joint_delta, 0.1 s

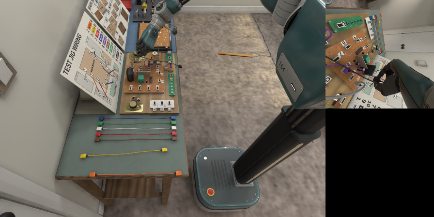R joints 84 75 -122 77 -3 38 14, 544 -413 912, 70 0 -72, 0 100 0, 2, tips 17 35 124, 17 60 125, 7 45 63, -10 42 56, -22 42 51. Torso joints 777. Base. Camera 455 369 1550, -3 -57 -82, -100 3 1

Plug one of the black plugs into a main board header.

R502504500504497500501498t503525489i503477490m500500500r500499501l500500500 B500500500
